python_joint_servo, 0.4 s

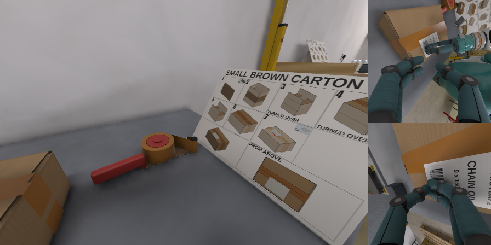R joints 122 -18 -103 61 138 -27 156, 224 400 915, -15 55 -82, 19 -80 -57, 0, tips 0 -6 144, 12 3 146, -12 3 146. L joints -36 66 55 98 -54 101 -100, 197 504 1017, 23 -70 -68, -9 -71 70, 22, tips 0 20 145, 12 -19 147, -12 -19 147. Torso joints 485. Base. Head 0 26. Camera 200 0 1073, 90 0 -44, 0 -100 0
right.servo_j([2.137, -0.314, -1.799, 1.056, 2.411, -0.479, 2.729])
right.gripper.move(0.000)
right.move_thumb(0.000, -0.006, 0.144)
right.move_index(0.012, 0.003, 0.146)
right.move_middle(-0.012, 0.003, 0.146)
left.servo_j([-0.626, 1.145, 0.952, 1.711, -0.947, 1.759, -1.741])
left.gripper.move(0.022)
left.move_thumb(0.000, 0.020, 0.145)
left.move_index(0.012, -0.019, 0.147)
left.move_middle(-0.012, -0.019, 0.147)
torso.move(0.485)
base.move(0.000, 0.000, 0.000)
head.move(-0.002, 0.452)

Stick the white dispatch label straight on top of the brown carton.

right.servo_j([2.106, -0.331, -1.815, 1.034, 2.402, -0.472, 2.719])
right.move_thumb(0.000, -0.004, 0.144)
right.move_index(0.012, 0.002, 0.146)
right.move_middle(-0.012, 0.002, 0.146)
left.servo_j([-0.624, 1.146, 0.950, 1.707, -0.947, 1.760, -1.743])
